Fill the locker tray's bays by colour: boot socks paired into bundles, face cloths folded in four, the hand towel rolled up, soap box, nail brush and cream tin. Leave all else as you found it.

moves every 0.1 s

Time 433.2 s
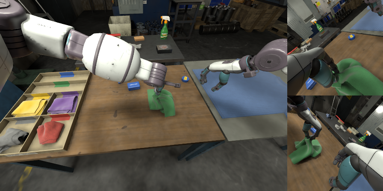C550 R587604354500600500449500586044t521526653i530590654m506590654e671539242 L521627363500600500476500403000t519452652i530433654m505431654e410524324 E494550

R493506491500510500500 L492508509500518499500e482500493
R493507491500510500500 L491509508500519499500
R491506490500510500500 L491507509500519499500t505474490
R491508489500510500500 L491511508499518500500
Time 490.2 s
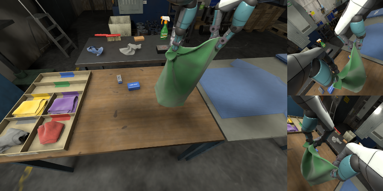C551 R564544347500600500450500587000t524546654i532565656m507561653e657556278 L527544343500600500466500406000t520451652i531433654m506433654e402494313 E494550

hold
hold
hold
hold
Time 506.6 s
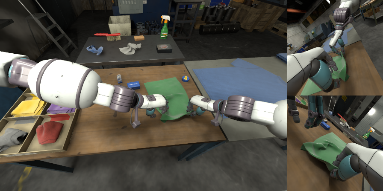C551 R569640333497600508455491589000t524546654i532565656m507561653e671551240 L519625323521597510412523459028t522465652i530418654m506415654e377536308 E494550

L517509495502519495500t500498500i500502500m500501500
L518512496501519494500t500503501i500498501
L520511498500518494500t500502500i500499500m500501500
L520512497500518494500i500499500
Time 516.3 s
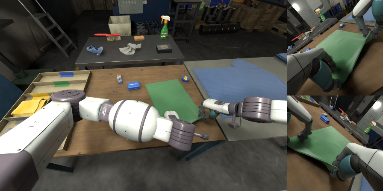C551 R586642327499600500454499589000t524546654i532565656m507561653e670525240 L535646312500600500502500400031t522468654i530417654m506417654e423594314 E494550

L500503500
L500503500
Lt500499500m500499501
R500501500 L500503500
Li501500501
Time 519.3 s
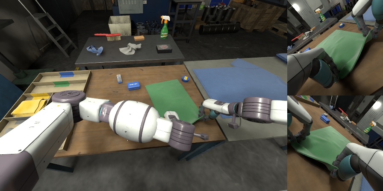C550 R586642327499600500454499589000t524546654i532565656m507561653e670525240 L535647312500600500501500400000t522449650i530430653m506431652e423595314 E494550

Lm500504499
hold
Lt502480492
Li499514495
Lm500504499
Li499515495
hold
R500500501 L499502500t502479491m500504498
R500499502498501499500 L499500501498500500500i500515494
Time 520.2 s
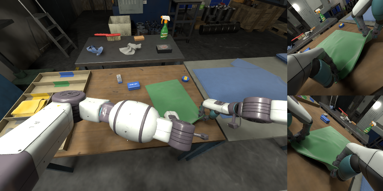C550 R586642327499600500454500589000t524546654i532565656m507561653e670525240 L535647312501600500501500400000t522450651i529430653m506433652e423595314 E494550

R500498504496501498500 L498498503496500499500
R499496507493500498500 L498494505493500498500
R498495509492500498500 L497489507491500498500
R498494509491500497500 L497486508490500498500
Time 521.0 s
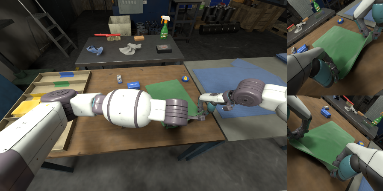C551 R585638331505598481456519587000t524546654i532565656m507560653e671545240 L533640315505598480501480402000t522449651i529430653m506433652e417592314 E494550

R500499501498500499500
hold
hold
hold
hold
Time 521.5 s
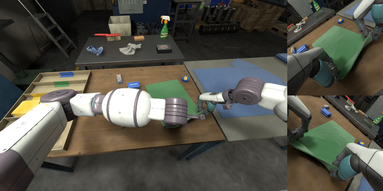C551 R585638331506598480456521587000t524546654i532565656m507560653e671548240 L533640315505598480501480402000t522449651i529430653m506433652e416592313 E494550

R499500502498501499500 L500500502497500500500
R499500504495501498500 L499499504494499499500
R498501507491501497500 L499499508490498498500
R497501509488501496500 L499499509488498497500
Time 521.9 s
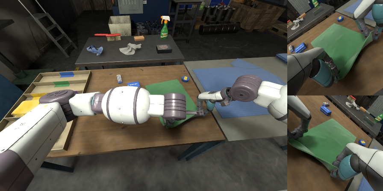C550 R585638333507596474457527586000t524546654i532565656m507560653e669559241 L533639316507596472502472404000t522449651i529430653m506433652e415593313 E494550

R496502510486502496500 L499500510486498497500
R496502511485502495500 L498501509486497497500i500515494
R496502510485501495500 L497501509486497497500e495503497
R496502510486501495500 L497502509486497497500e495502498
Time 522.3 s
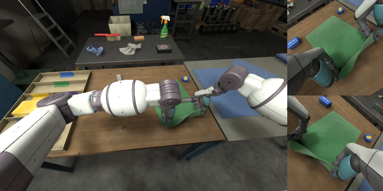C551 R584638335511589455461545580000t523546654i532564655m507560653e661580251 L533639319512588455504454411000t522449651i530431653m506433652e413595311 E494550

R497503510486502494500 L497502510486498498500
R497504510487502494500 L497503510486497498500
R496505510487502494500 L497504510486497498500
R496507510487502494500 L496506510486497498500
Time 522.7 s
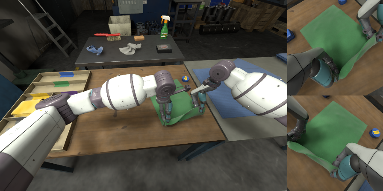C551 R583639339515578440467562571000t523546654i532564655m507560653e652590263 L532640322516577439505437422000t522450651i530431653m506434652e412596310 E494550

R496510510487502493500e478511531 L497509510486497499500
R497511510487502493500e482503530 L498510509486497499500
R498510508489501495500e487498525 L498508507489498499500
R498508505492501497500e492498518 L498507505492499499500
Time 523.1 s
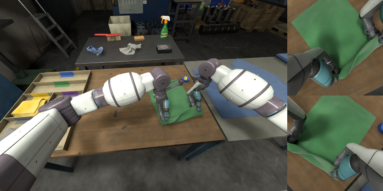C551 R582643342519565426474576560000t523546654i532564655m507560653e645593275 L531643325519564426507424436000t522450651i530431653m506434652e414599309 E494550

R499503502e496498509 L498503503496499500500
Re499499503
Lt502478491
L500501499
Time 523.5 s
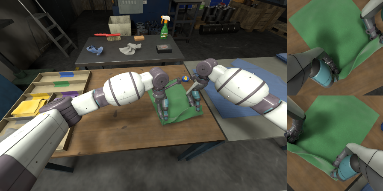C550 R581643342520562424476578557000t523546654i532564655m507560653e644592277 L531643326520562424507421439000t522450651i530431653m506434651e414600309 E494550

Li499515494m501504499
hold
L500501501
L499500502
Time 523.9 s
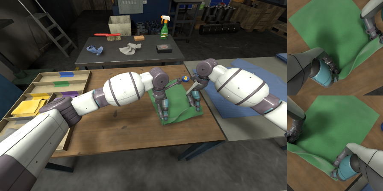C551 R581643342520562424476578558000t523546654i532564655m507560653e644592277 L531643326520562424507422438000t522449651i530431653m507434652e414600308 E494550

L498500503
L498500503
L498501503
L499500503
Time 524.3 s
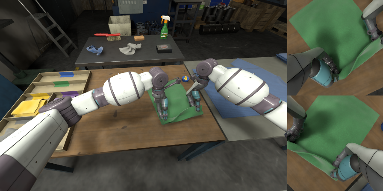C551 R581643342520562424476578558000t523546654i532564655m507560653e644592277 L530643327520562424507422438000t522449651i530431653m507434652e414599309 E494550

L499500503
hold
hold
hold
L500499499t502480492i499514495m500503499
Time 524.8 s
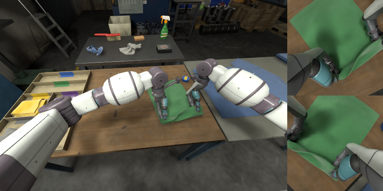C551 R581643342520562424476578558000t523546654i532564655m507560653e644592277 L530643328520562424507422438000t522449651i530431653m507434652e414599309 E494550

L500498498t501491497i500507498m499499501
L501496497t500506501i500496500m499492502
L502495496t499506502i500497501m500494503
L502494495t500511502i500493501m500491502
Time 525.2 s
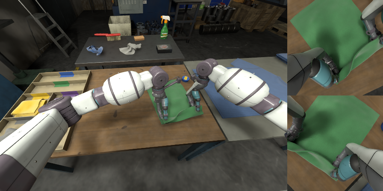C551 R581643342520562424476578558000t523546654i532564655m507560653e644592277 L530642326520562424507422438007t521455653i530428654m506428655e414599309 E494550

L501495495t500506501i500497501m500497501
L500495496t500506500i500495500m500495500
L500496497499500499500t500506500i500494500m500494500
Lt500509500i500491500m500491500
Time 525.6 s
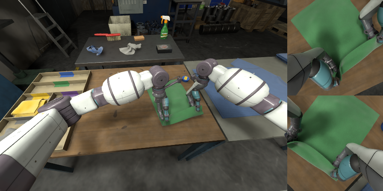C550 R581643342520562424476578558000t523546654i532564655m507560653e644592277 L530640325521561424507421439022t521463653i530421655m506420655e414599309 E494550

Lt500508500i500492500m500492500
hold
hold
hold
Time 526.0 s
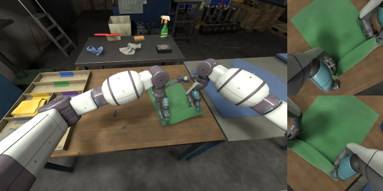C550 R581643342520562424476578558000t523546654i532565656m507560653e644592277 L530640325521561423507421439035t521470653i530414655m506415655e414599309 E494550

hold
Lm500499500
hold
L499499503m500498500
L498497506
L496495510
L495494512500500501500
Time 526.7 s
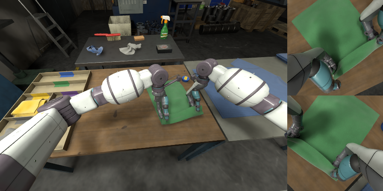C550 R581643342520562424476578558000t523546654i532565656m507560653e644592277 L530639327521561423507421439036t521470653i530414655m506413655e414598309 E494550

L495493512m500501500
L496492509501500501500
L496492505502500500500
L495492503503500501500
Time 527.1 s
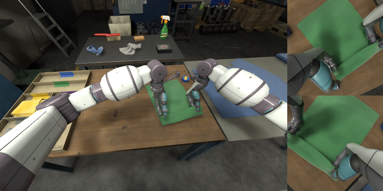C551 R581643342520562424476578558000t523546654i532565656m507560653e644592277 L528636331520562424508422438036t521470653i530414655m506414655e413596310 E494550

L496491500508501501500
L497489498513502502500e491487504
L498489496515502502500e490486504
R500500500 L497490496515502502500
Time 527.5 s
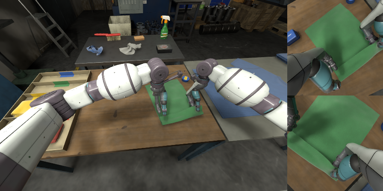C551 R581643342520562424476578558000t523546654i532565656m507560653e644592277 L526632331517573434508432427036t521470653i530414655m506414655e410591312 E494550

L497493496513502502500
L498494497509501501500
L500497498505500501500
hold
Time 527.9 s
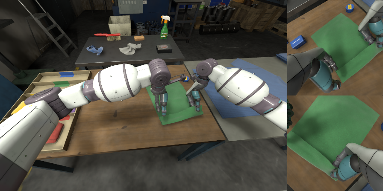C550 R581643342520562424476578558000t523546654i532565656m507560653e644592277 L525630330515582445508443418036t521470653i530414655m506414655e408589312 E494550

hold
hold
R500499499t501532487e502495501
R500498498t500526490i497484493m500496498e504491501
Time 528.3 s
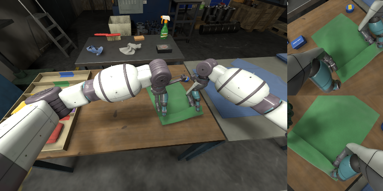C551 R581643342520562424476578557000t523546654i532565656m507560653e644592277 L525630330515582445508444418036t521470653i530414655m506414655e408589312 E494550

R502496497t499511496i498496497m499504500e506488501
R503495497t498505499i499500499m499505502e506489500
R503495497500500500500t499500499i500504499m499509502e505492499
R502496497t499501499i499500499m500505501
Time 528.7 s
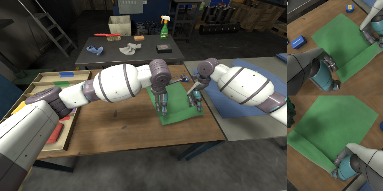C550 R582642341520562424476578558001t522547654i530570655m505568655e646588277 L525630330515582445508444418036t521470653i530414655m506414655e408589312 E494550

R501497497t499497499i499503498m500507500
R500497498t499493499i499506498m500506500
Rt500488499i500511498m500508500
Rt500489500i500511501m500509500
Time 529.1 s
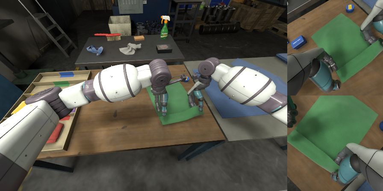C550 R582641340520562424476578558018t521539652i529578653m506576654e647587277 L525630330515582445508444418036t521470653i530414655m506414655e408589312 E494550

Rt501491501i500508502m500508500
Rt500496501
hold
Rm500502500
hold
R500499502m500502500
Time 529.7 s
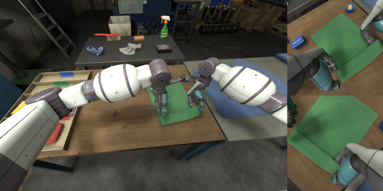C550 R582641340520562424476578558030t521533653i529583655m506583654e647587277 L525630330515582445508444418036t521470653i530414655m506414655e408589312 E494550

R499497505e499495506 L501500499501501500500
R497494509t500499500i500501500m501503501e497494509 L502499499502501500500
R496491512e496493512 L504499498503501500500
R496490511t500498500i500502500m500501500e497491512 L505499498504501501500t500499500i500501500m500501500
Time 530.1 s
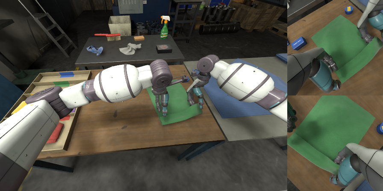C550 R581638344520562424476578557032t521532653i529584655m506585655e646585280 L526630330514584447507446416036t521470653i530414655m506414655e408589313 E494550

R497491508e499489510 L505500496505501501500
R498491505503499501500e504489501 L505499496506501501500
R499491500509498504500 L505499495508502501500
R499491496514497506500 L506499495510502502500
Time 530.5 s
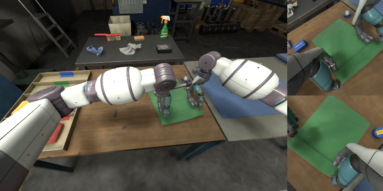C551 R580635345520568429472573563034t521531653i529586655m506585655e648581280 L528630328512589455506455411034t521469653i530415655m506415655e410588313 E494550

R499491492517497508500 L508499494511502502500
R499491491518497508500 L508500494511502502500
R499492490518497508500 L508501494512502503500
R499494489518496508500 L508503495512502503500
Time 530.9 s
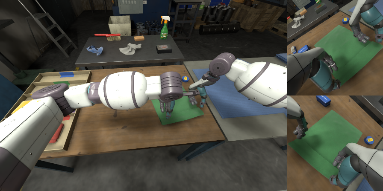C550 R579632343515585449463552576034t521531653i529586655m506585655e657574268 L531631327507595470505470405034t521469653i530415655m506415655e413587315 E494550

R500496489518496508500 L508504495511501502500
R501498489518498508500 L506504495511501502500
R500500489519499507500 L506504493512501503500e512496506
R500503489519500506500 L506505493513500504500e515495507
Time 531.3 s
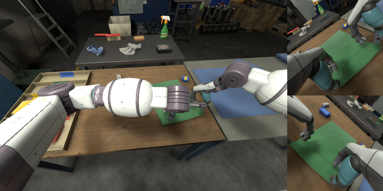C550 R579632340508596473456528585034t521531653i529586655m506585655e666562253 L534632325504599486504486401034t521469653i530415655m506415655e418586317 E494550

R499506488520500506500 L506507493512500504500
R500509487520500506500 L507510493512500503500
R500512485520500506500 L507512493512500503500
R500512485517500506500 L506511493511500503500
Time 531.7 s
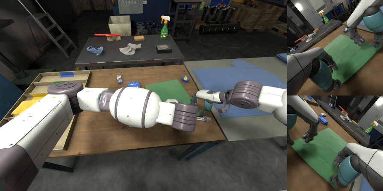C550 R579636336501600499455501589034t521531653i529586655m506585655e671545242 L536636323500600503505503400034t521469653i530415655m506415655e424586318 E494550

R500510487513500505500 L504508494509500503500
R499507491509499503500 L502505497506500502500
L501503499
hold
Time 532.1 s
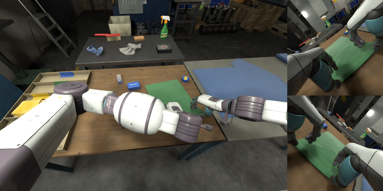C550 R578638333498599510455490589034t521531653i529586655m506585655e671537238 L537638323497599510505510401034t521469653i530415655m506415655e428587319 E494550

hold
hold
R501502500 L500502500
R501505500t501499500m500501500 L501505500t500501500i500499500m500499500e501499501
R501509499500500501500 L501509500
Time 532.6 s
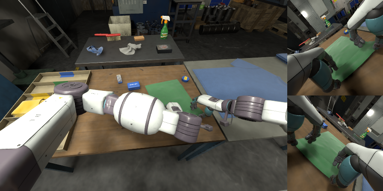C550 R578639334498599510455490589034t521531653i529586655m506585655e671538238 L537639323497599510505510401034t521469653i530415655m506415655e428587319 E494550

R501511499 L501510500i500499500
R502512499t500499500i500501500 L501511500t500501500i500499500
R501512500 L502511500
R501510500 L501510500
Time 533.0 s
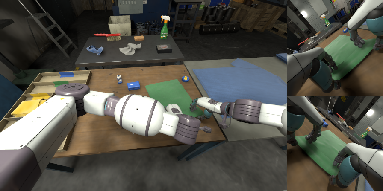C550 R579643333497599510455490589036t522530653i529586655m506586655e671540239 L538643322497599510505510401036t521470653i530414655m506414655e429589318 E494550

R501508500 L501507500
L500503500
hold
hold
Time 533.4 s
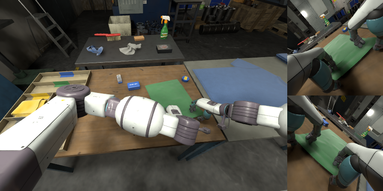C550 R579645333497599510455490589036t522529653i529587655m506586655e671541239 L538645322497599510505510401037t521471653i530414655m506414655e429590318 E494550

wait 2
R500501500 L500501500
L500502500
R500502500 L500502500
R500502500 L500502500
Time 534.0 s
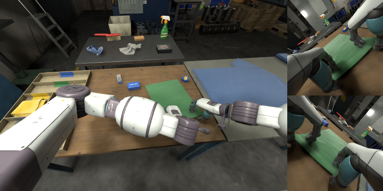C551 R579646333497599510455490589036t522529653i529587655m506586655e671541239 L538646322497599510505510401037t521471653i530414655m506414655e429590317 E494550

hold
R500502500t500502500i500498500m500498500 L500502501t500498500i500502500m500502500
R500502501t500504499i500497499m500499499 L500502502t501497500m500501500
R499502502t500502500i500498500m500499500 L500502502t501492498i500505499m500503499
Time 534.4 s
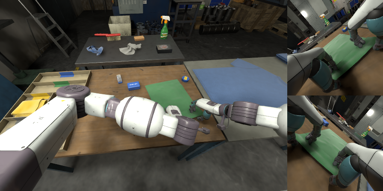C550 R579646333497599510455490589034t521531653i529585655m506585654e671542239 L538646323497599510505510401034t521469653i530415655m506415655e429590317 E494550

R499501502t500504500i500496500m500496500 L500502502t500497500i500503500m500503500
R499501502t501509499i500494499m500498500 L500501503t500496499i500503499
R499501503t502520494i500487496m500494498 L500501503t501487497i500509498m500504499
R499501503t502527491i500482494m500491497 L500501503t502476493i500516496m500508497
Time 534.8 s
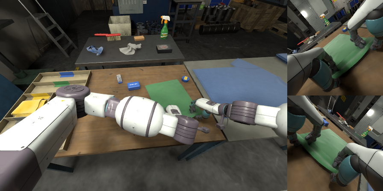C550 R579646334497599510455490589018t522541651i529578653m506581653e671543240 L538646324497599510505510401022t522462652i530420654m506419654e428590317 E494550

R499501503i500486496 L500501503t502477492i500515495m500508497
R499501502t501512496m500495499 L500501503i499511496m500507498
R499500502t501512496i500490497m500496499 L499501503t501487496i499510497
R499501503t501513496i500489497m500496500 L499501503m500504499
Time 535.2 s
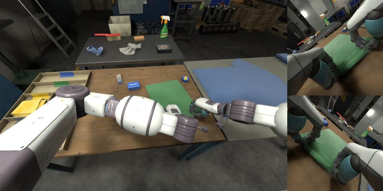C550 R578647335497599510455490589002t524551649i530572652m506574652e671544240 L538647325497599510505510401003t523450649i529427652m506425652e428590317 E494550

R499501503t501514495i500488496m500495499 Lt501487495i500512496m500505499
R499501503t501514495i500487496 L500501503t501485495i500513496m500506499
R499501503t501515494i500486495m501495499 L500501503
R499501503t500516494 L500502503i500514495m501506498
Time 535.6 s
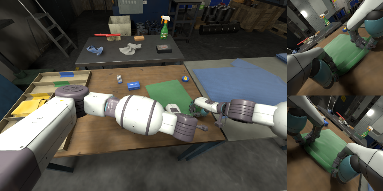C550 R578647336497599510455490589000t524551650i530572653m506572652e671546241 L538647326497599510505510401002t523449650i529427653m505427653e428590318 E494550

Ri499486495m500495499 Lt501483494i500515495m501507498
R500502501i499485495 L500501501
Rt500517493
Rm500495498 Lt501482493i500516495m500507498
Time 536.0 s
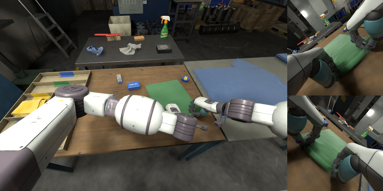C550 R578647337497599510455490589000t524551650i530571653m506570652e671546241 L538647326497599510505510401001t523450651i530428654m506428653e428590318 E494550

Rt501518493i499485494 Li499516494
Lt501481492i499517494m500507497
Rm501495498 Lt501480492m500507497
Rt501519493i500484494
hold
Rm500494498 Li500517493m501508497
R500501501499501500500i499483494 L500501500499500500500
R500499503497501499500 L500498501497500499500
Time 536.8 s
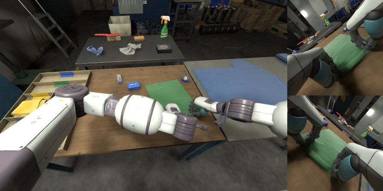C550 R578646337497600509455490589000t524551651i529571654m506570653e671546241 L537646326497600509505510401001t523450651i530428654m506429654e428590318 E494550

R501495505494500498500t501520492 L500495502494500498500
R500492506490500497500i500483493m501494497 L500490503490500497500
R499489506487500496500i500482493 L499486505487500497500t501479492
R498489506486500496500m501493497 L498486505486500496500
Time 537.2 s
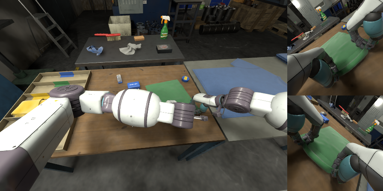C550 R578643338501600495455505589000t523551651i529571654m506570653e670550243 L537642327501600495505495400001t523450651i530428654m506430654e424590317 E494550

R498490506486500496500 L498489505486500496500e487497499
R498491506486500496500t501521491 L497493505486500496500i499518493e488498498
R498492506486500496500 L497495508486500496500e489499498
R498494508486500496500 L498496509486500496500e490501496
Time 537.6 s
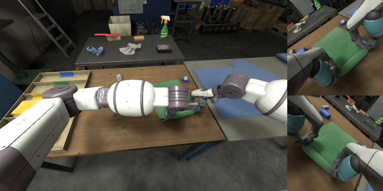C550 R577639339506597476456524587000t523550651i529571654m506569653e667559250 L537639328506597476504475403001t523450651i529428654m506430654e419589316 E494550

R498496509486500496500 L498496509486500496500e492502497
R498497511486500495500 L498495510486500496500e493502497
R497499510485500495500 L497498510486500496500t502478491e494503497
R496499510485500496500t501522491 L498498511486500496500
